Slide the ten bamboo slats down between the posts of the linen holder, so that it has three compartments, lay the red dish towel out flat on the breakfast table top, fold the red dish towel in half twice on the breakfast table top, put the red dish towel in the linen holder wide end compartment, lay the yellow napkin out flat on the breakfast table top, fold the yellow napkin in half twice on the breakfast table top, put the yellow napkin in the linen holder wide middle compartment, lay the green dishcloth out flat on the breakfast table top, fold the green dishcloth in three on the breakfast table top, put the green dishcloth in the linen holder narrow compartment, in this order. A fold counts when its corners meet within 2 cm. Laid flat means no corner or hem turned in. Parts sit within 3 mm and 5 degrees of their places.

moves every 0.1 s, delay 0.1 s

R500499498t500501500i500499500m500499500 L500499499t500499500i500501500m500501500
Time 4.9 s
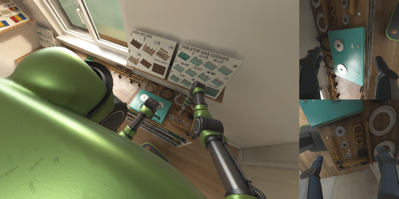C559 R575698347500600500563500578126t500425646i512574647m488574647e566617280 L509698334530588537445548432126t500575645i512426647m488426647e448651258 E539560

R500500498500498500500t500509500i500491500m500491500 L500499499500501501500t500491500i500509500m500509500
R500500498501495499500t500512500i500488500m500488500 L500499500501503501500t500488500i500512500m500512500
R501501499501493499500t500511499i500489499m500489499 L500500502502505503500t500489500i500511500m500511500
R501500498501494499500t500510499i500490499m500490499 L500501504502507504500t500489500i500511500m500511500
Rt500511500i500489500m500489500 L500501503502507504500t500489500i500511500m500511500
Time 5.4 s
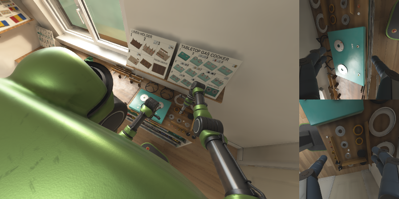C559 R575699347501600500560499580108t500437646i512562647m488562647e566617280 L509698334530588537443548433109t500564646i512438647m488438647e448651258 E539560

R500499498t500512500i500488500m500488500 Lt500489500i500511500m500511500
Rt500512500i500488500m500488500 Lt500489500i500511500m500511500
Rt500512500i500488500m500488500 Lt500489500i500511500m500511500
Rt500502500i500499500m500499500 L500499499t500489500i500511500m500511500
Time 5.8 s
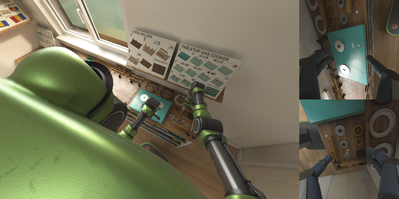C559 R575699347501600501557499582080t500451645i512548647m488548647e566617281 L509699335529588536437547438082t500550646i512451647m488451647e448651259 E539560

Rt500510500i500492500m500492500 Lt500496500i500503500m500503500
Rt500504500i500496500m500496500 Lt500485498i500512499m500512499
Rt500504500i500495500m500495500 Lt500497499i500503499m500503499
Rt500510498i500492499m500492499 Lt500486497i500512498m500512498
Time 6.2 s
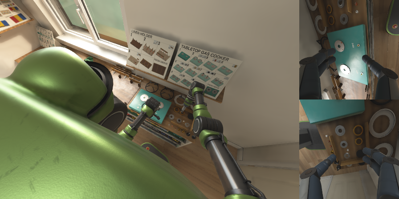C559 R575699347501600501557499582063t500460646i512540647m488540647e566617281 L509699335529588537437547438061t500539646i512461647m488461647e448651260 E539560

Rt500520496i500485498m500485498 L500499498t500504500i500497500m500497500
Rt500498500i500501500m500501500 Lt500505501
hold
hold
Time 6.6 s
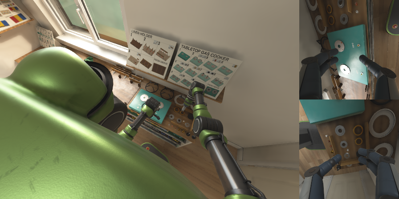C559 R575699347501600501557499582041t500472644i512530646m488530646e566617281 L509699335529588537437547438054t500536645i512464646m488464646e448651260 E539560

hold
hold
R500501499502498498500 L501500499502501501500
R501504500504495497500 L501501500503502502500
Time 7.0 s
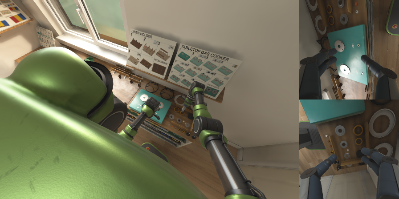C559 R575699347501600501557499582060t500461645i512538646m488538646e566617281 L509698335529588537437547438060t500539645i512462646m488462646e448651260 E539560

R502506500508491494500 L501502501505504503500
R503507499510488493500 L500504503506505504500
R503509498511485492500 L500505504508507505500
R503509498510484492500 L501507505509508506500
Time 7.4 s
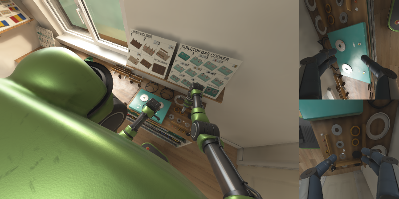C559 R576701348506599509549489586060t500461645i512538646m488538646e564622277 L509699336528587540433547443060t500539645i512462646m488462646e447651260 E539560

R503508497507482493500 L501507506509510507500
R503506496504480494500 L501506507508511508500
R503504496501479494500 L501503507506512508500
R503504496500479494500 L501502507504513508500
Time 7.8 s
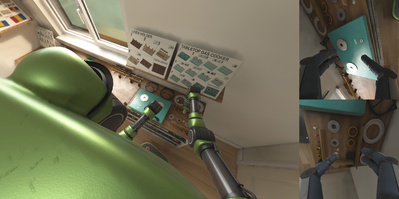C559 R577704348511598518530479593060t500461645i512538646m488538646e561629271 L509702339526586545424547455060t500539645i512462646m488462646e446651261 E539560

R502503496499479494500 L500501507503513508500
R502504495499479494500 L499501508503514508500
R503504495498479494500 L499500507502514508500
R503504495498479494500 L500500507502514508500
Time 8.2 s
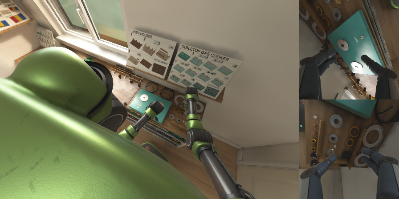C559 R578705347512597520506479598060t500461645i512538646m488538646e559631269 L509702341525586544414541468060t500539645i512462646m488462646e447651262 E539560

R503504495498479495500 L500500507502514508500
R502504495499479495500 L501501508502514508500
R503504495499479495500 L501501507502513508500
R503503495499479494500 L501501506502513508500
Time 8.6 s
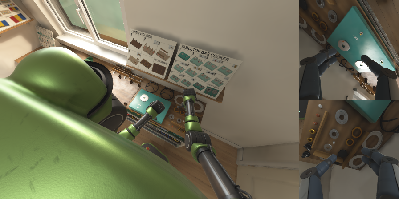C559 R579707346513597521482481597060t500461645i512538646m488538646e557633267 L509703344524588542407534483060t500539645i512462646m488462646e449652264 E539560

R503503496499480494500 L501500505502512508500
R502503496499480494500 L501499505502511507500
R502502497499483495500 L501498504502509505500
R502501497499486496500 L500499502501506504500
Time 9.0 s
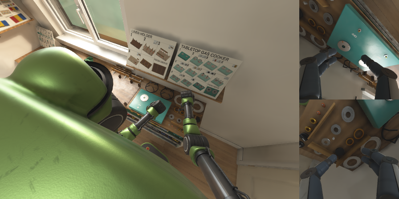C559 R580708345514596523460484590060t500461645i512538646m488538646e556635264 L510703346522589540404526496060t500539645i512462646m488462646e450652266 E539560

R501500497499491498500 L500499500501504502500
R500500498500495499500
hold
hold
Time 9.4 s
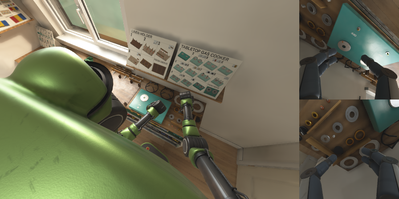C559 R580708345514596524451486586060t500461645i512538646m488538646e555637262 L510703347522589540403524501060t500539645i512462646m488462646e451652266 E539560

R500499499
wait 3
R500499498
hold
hold
R500499498
hold
hold
R501499498499497500500 L499499500500501501500
R502499497499493499500 L499499500499503502500
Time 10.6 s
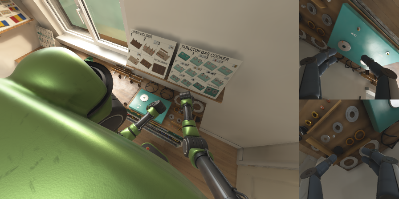C559 R580708344514596524451486586060t500461645i512538646m488538646e555637261 L510703347522589540403524501060t500539645i512462646m488462646e450652266 E539560

R503500497497488499500 L499499502499506503500
R504501496496483499500 L499499502498509504500
R504501497495481498500 L499499503498511506500
R504501496495479498500 L499499504498513507500
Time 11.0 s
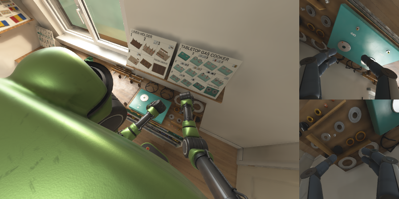C559 R581708344513596523444488582060t500461645i512538646m488538646e555638261 L509703347522590538402522504060t500539645i512462646m488462646e451653266 E539560

R504501497495479498500 L499499505497515508500
R504501497495479498500 L499499505497516508500
R505501497496479498500 L498498505497516508500
R504501497496479498500 L498498505497516508500
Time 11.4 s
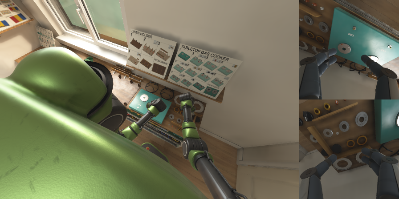C559 R582709343509598519425494566060t500461645i512538646m488538646e554639259 L509703349520593532403514520060t500539645i512462646m488462646e453653267 E539560

R504501497495479498500 L498497504497516508500
R503501497495479498500 L499497504498516508500
R504501498495479498500 L499497504498515507500
R504501497495479499500 L499498505498515507500
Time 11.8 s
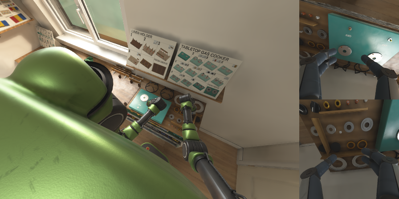C559 R583709343507598516412499547060t500461645i512538646m488538646e554640257 L508702350517595525407507536060t500539645i512462646m488462646e455653269 E539560

R505501496495479498500 L499497505497515508500
R504501496495479498500 L499497505497516508500
R504501496495479498500 L500498504497515507500
R503501497496479498500 L499498504498513506500
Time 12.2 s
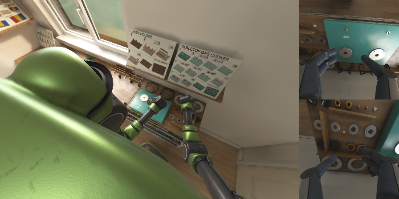C559 R585710342505599512403502525060t500461645i512538646m488538646e555641255 L508702352512597519414501551060t500539645i512462646m488462646e456653270 E539560

R503501498496482499500 L499499503499510505500
R502501498497485499500 L499498502499507504500
hold
L500499500
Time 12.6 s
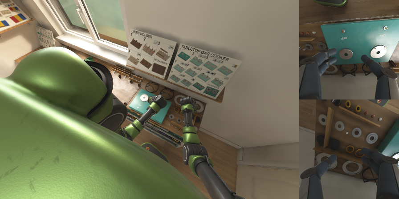C559 R586710342505600508400504505060t500461645i512538646m488538646e555642253 L508702354509598516421497562060t500539645i512462646m488462646e457654271 E539560

hold
hold
hold
R501500498500497500500 L500499499500502500500
R502500498500493500500 L499499500500504501500
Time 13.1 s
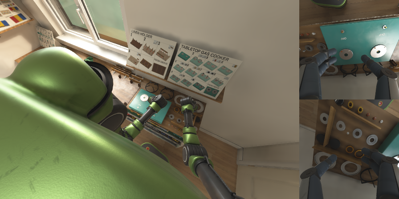C559 R586711341505600507400505501060t500461645i512538646m488538646e555643253 L508701354508598515422496563060t500539645i512462646m488462646e457654271 E539560

R503501498499487500500 L499499500499506501500
R503502498499483500500 L498499500499508502500
R503503497498480500500 L498499501498511502500
R504503497498479500500 L498498502498514503500
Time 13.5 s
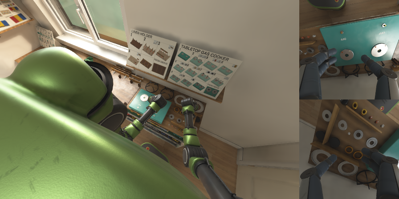C559 R586711341504600507401505487060t500461645i512538646m488538646e555643251 L507701354508599514427496568060t500539645i512462646m488462646e457654271 E539560

R504503498498479500500 L498498502498515503500
R504503498499478500500 L498498502498516503500
R503503498499478500500 L498499502498516503500
R504502498499478500500 L497499503497516503500
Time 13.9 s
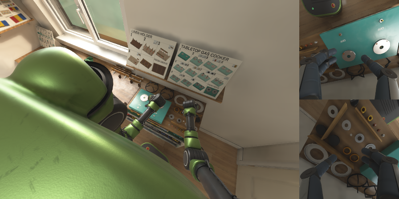C559 R588712341502600505407504464060t500461645i512538646m488538646e556645248 L507701355506599510439496579060t500539645i512462646m488462646e457654270 E539560

R504502498499479500500 L497499503497515503500
R504502499498479500500 L497498503497515503500
R503503498498479500500 L498498503498516503500
R503503498498479500500 L498498503498516503500
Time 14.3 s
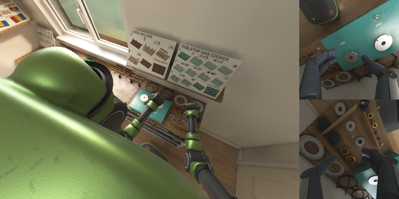C559 R589713341501600503418503443060t500461645i512538646m488538646e556646245 L506701356504600505454497589060t500539645i512462646m488462646e457654270 E539560

R503503498499479500500 L498498503498516503500
R503503498499478500500 L498498503498515503500
R504502498499478500500 L498498502498514503500
R504502498499479500500 L498498502498512502500
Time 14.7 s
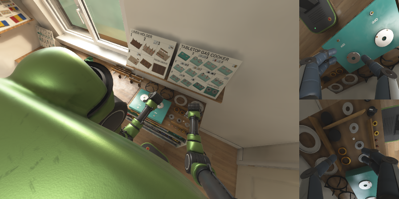C559 R590715340501600501433502426060t500461645i512538646m488538646e557647243 L505701357502600502470498595060t500539645i512462646m488462646e458654270 E539560

R504502499499482500500 L499498501499510502500
R503502499499486500500 L499499501499507501500
R503501499500491500500
hold
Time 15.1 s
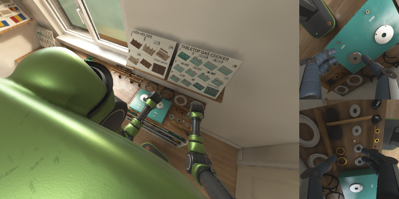C559 R591715340501600500449500414060t500461645i512538646m488538646e558647242 L505700358500600501480499598060t500539645i512462646m488462646e458654270 E539560

R500499499500498500500 L499499499500501500500
hold
hold
hold
hold
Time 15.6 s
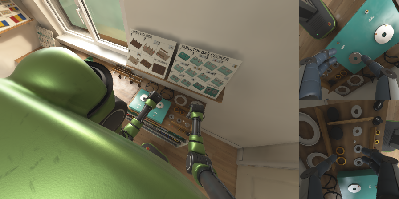C559 R591715340501600500451500413060t500461645i512538646m488538646e559647242 L505700358500600500481500598060t500539645i512462646m488462646e458654270 E539560

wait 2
R500499498e500503500 L500499499e501504502
Re500507500 Le501507502
Re500511499 Le502511502
Re500514500 L500498499e502514503
Re500517500 Le502517503
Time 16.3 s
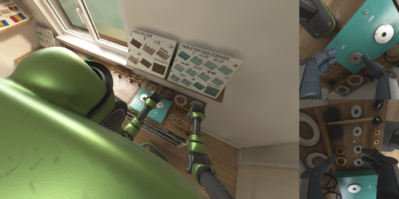C559 R591714340501600500451500413060t500461645i512538646m488538646e559648242 L505699358500600500481499598060t500539645i512462646m488462646e458654271 E539560

Re500519500 Le503520504
R500498499e500522500 Le503522505
Re500524501 Le504525505
Re500526501 Le505527506
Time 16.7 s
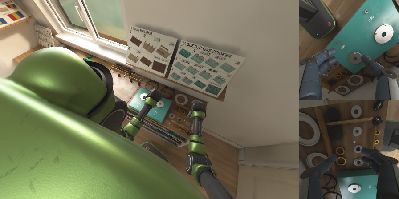C559 R591708340501600500451500413060t500461645i512538646m488538646e559647241 L505693358500600501481499598060t500539645i512462646m488462646e459654271 E539560

Re501527502 Le505528507
Re501527502 Le506529508
Re501527503 Le507529509
Re501527504 Le507529510
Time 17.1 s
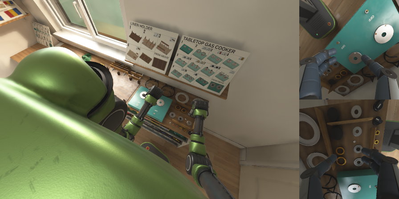C559 R591700340501600500451500413060t500461645i512538646m488538646e559647241 L505685358500600501481499598060t500539645i512462646m488462646e460654273 E539560

Re501527505 Le507529510
Re502526505 Le508529511
Re502526506 Le509529512
Re502526506 Le509529513
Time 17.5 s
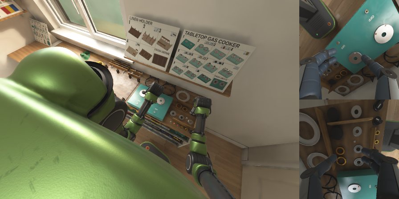C559 R591691340501600500451500413060t500461645i512538646m488538646e559647242 L505676358500600501481499598060t500539645i512462646m488462646e462654276 E539560

Re502526507 Le510529514
R499500499e502526508 Le510529514
Re502523507 L500500499e510526514
Re502520507 Le509522512
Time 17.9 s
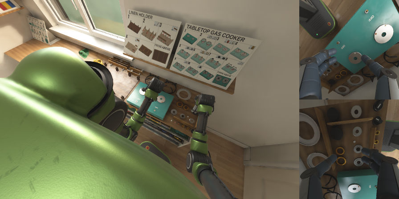C559 R591682340501600500451500413060t500461645i512538646m488538646e559646244 L505666358500600501481499598060t500539645i512462646m488462646e465654280 E539560

Re502516506 Le508518511
R500500499e502513505 Le506514509
Re502510505
hold
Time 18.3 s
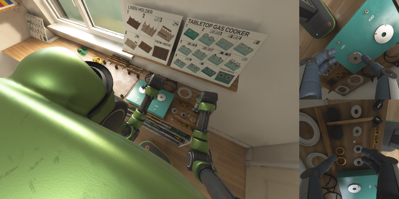C559 R591675340501600500451500413060t500461645i512538646m488538646e560646245 L505660358500600501481499598060t500539645i512462646m488462646e467654283 E539560

hold
hold
hold
R501505502t500506500i500494500m500494500
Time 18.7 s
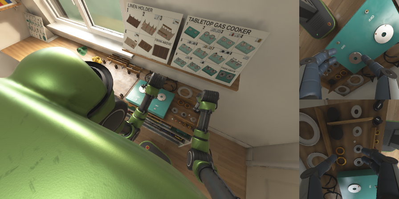C559 R591673340501600500451500413060t500461645i512538646m488538646e560645246 L505658358500600500481499598060t500539645i512462646m488462646e468654284 E539560

R503511506t500512500i500488500m500488500
R506520512t500512500
R509526517t500507499i500494499m500494499 L500500499
R512530521t500502500i500498500m500498500
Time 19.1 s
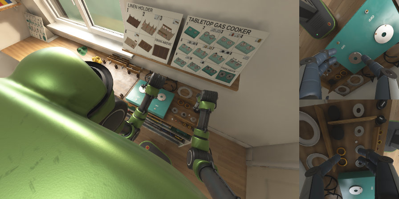C559 R592677343500600500451500413039t500472645i512528646m488528646e560645247 L505658358500600500481500598060t500539645i512462646m488462646e468654284 E539560

R514530523t500507498i500495499m500495499
R515526526501500501500t500516495i500488497m500488497
R516522529t500503500i500498500m500498500
R517517531t500494502i500503501m500503501
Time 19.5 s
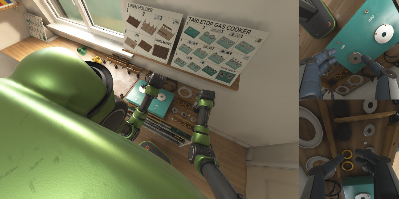C559 R597686351500600499451499413020t500483642i512520645m488520645e562642252 L505658358500600500481500598060t500539645i512462646m488462646e468654284 E539560

R517514532
R515511527i500503501m500503501
R513508521
R508505512
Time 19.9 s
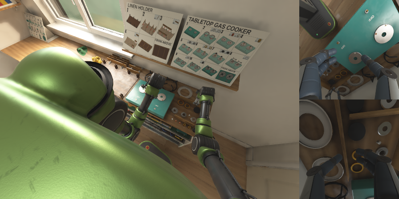C559 R602691360499600500451499413034t500474645i512525646m488525646e566635262 L505658358500600500481500598060t500539645i512462646m488462646e468654284 E539560

hold
hold
hold
hold
R500503499t500503500i500496500m500496500
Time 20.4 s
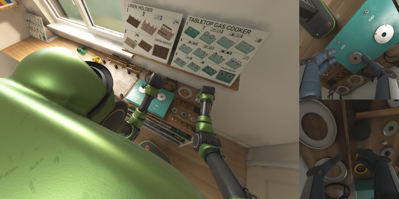C559 R603692363499600500451500413034t500474645i512525646m488525646e568632265 L505658358500600500481499598060t500539645i512462646m488462646e468654284 E539560

R501507499t500504500i500495500m500495500
R501513498500500499500
R501518498i500499500m500499500
R500522497t500506499i500495499m500495499
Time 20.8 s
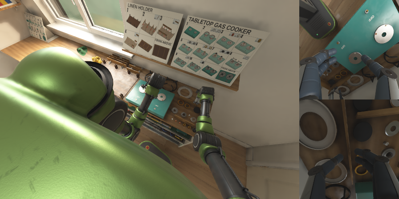C559 R604695363500600500451500413026t500477645i512521646m488521646e568632265 L505658358500600500481500598060t500539645i512462646m488462646e468654284 E539560

R500522497t500502500i500498500m500498500
R501519497500499500500t500506499i500495499m500495499
R501514497t500499501i500501501m500501501
R501508498
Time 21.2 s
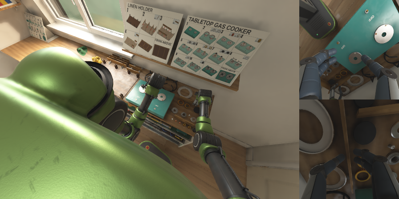C559 R604702362500600500451500413018t500482644i512517646m488517646e568632266 L505658358500600500481500598060t500539645i512462646m488462646e468654284 E539560

hold
hold
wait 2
Rt500505500i500494500m500494500
hold
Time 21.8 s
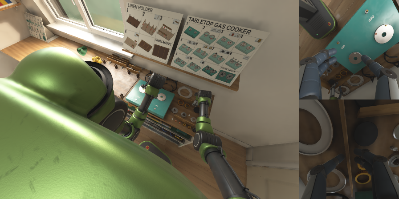C559 R604703362500600500452500412022t500480646i512519647m488519647e568632266 L505658358500600500481500598060t500539645i512462646m488462646e468654284 E539560

Rt500505500i500494500m500494500
Rt500505500i500494500m500494500
Rt500505500i500494500m500494500
Rt500505500i500494500m500494500
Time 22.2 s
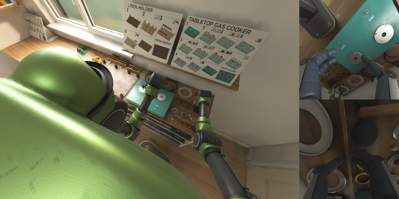C559 R604703362500600500452500412010t500486646i512513647m488513647e568632266 L505658358500600500481500598060t500539645i512462646m488462646e468654284 E539560

Rt500505500i500494500m500494500
Rt500506498i500495498m500495498
Rt500516491i500487493m500487493
Rt500526483i500479488m500479488
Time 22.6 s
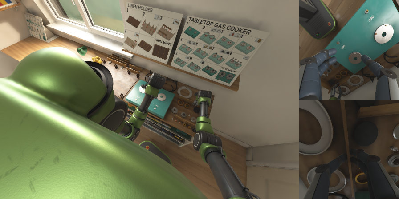C559 R604703362500600500452500412002t500489646i512508648m488508648e568632266 L505658358500600500481500598060t500539645i512462646m488462646e468654284 E539560

Rt500528482i500477487m500477487
hold
Rt500526484
hold
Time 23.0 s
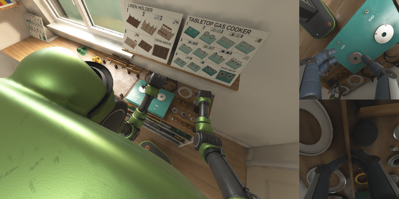C559 R604703362500600500452500412000t500491644i512508647m488508647e568632266 L505658358500600500481500598060t500539645i512462646m488462646e468654284 E539560

hold
R499491499
R499483500
R499470499
R499462498500501500500
R497458494
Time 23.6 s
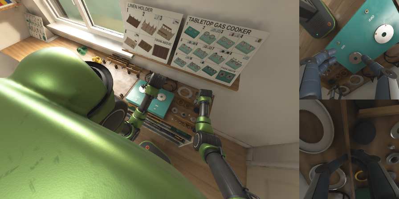C559 R604699362500600500452500412000t500491644i512508647m488508647e568632265 L505658358500600500481500598060t500539645i512462646m488462646e468654284 E539560

R495460489500503500500
R490468480500504500500
R487479470499506500500
R484487461499508500500
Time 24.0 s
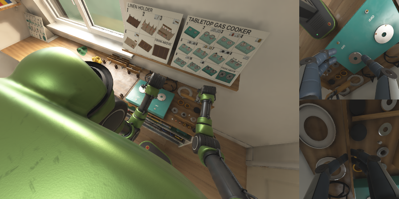C559 R603687360500600500450501414000t500491644i512508647m488508647e566635262 L505658358500600500481500598060t500539645i512462646m488462646e468654284 E539560

R485492457499509500500
R486494455500511501500
R489496456500513501500
R494497458500516501500
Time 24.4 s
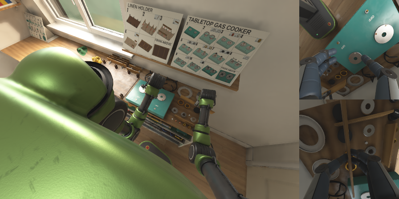C559 R598684348500600500442500419000t500491644i512508647m488508647e562642251 L505658358500600500481500598060t500539645i512462646m488462646e468654284 E539560

R499498461499519501500
R504498464499521502500
R506499465499522502500
R508499466499523502500
